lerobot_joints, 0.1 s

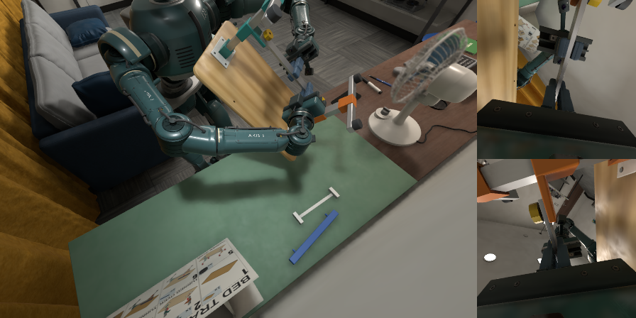R joints 85 22 -94 62 2 68 37, 521 44 263, -31 95 1, -68 -22 -70, 6. L joints 83 54 -85 114 -7 12 49, 479 18 310, 30 -95 0, 68 22 70, 6. Torso joints 355. Base. Camera 671 -506 697, -34 43 -83, 82 57 -4
{"right_j1.pos": 85.0, "right_j2.pos": 22.4, "right_j3.pos": -94.3, "right_j4.pos": 62.0, "right_j5.pos": 2.3, "right_j6.pos": 68.4, "right_j7.pos": 37.2, "right_grip.pos": 5, "left_j1.pos": 83.1, "left_j2.pos": 53.6, "left_j3.pos": -85.4, "left_j4.pos": 113.9, "left_j5.pos": -7.4, "left_j6.pos": 12.3, "left_j7.pos": 48.9, "left_grip.pos": 5, "t1.pos": 355.2, "forward.pos": 0.0, "left.pos": 0.0, "turn_left.pos": 0.0}

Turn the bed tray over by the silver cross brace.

{"right_j1.pos": 85.9, "right_j2.pos": 23.6, "right_j3.pos": -97.2, "right_j4.pos": 64.7, "right_j5.pos": 4.7, "right_j6.pos": 67.5, "right_j7.pos": 44.5, "right_grip.pos": 0, "left_j1.pos": 84.8, "left_j2.pos": 53.8, "left_j3.pos": -87.4, "left_j4.pos": 114.0, "left_j5.pos": -3.3, "left_j6.pos": 12.3, "left_j7.pos": 54.8, "left_grip.pos": 0, "t1.pos": 357.4, "forward.pos": 0.1, "left.pos": -0.1, "turn_left.pos": 0.0}
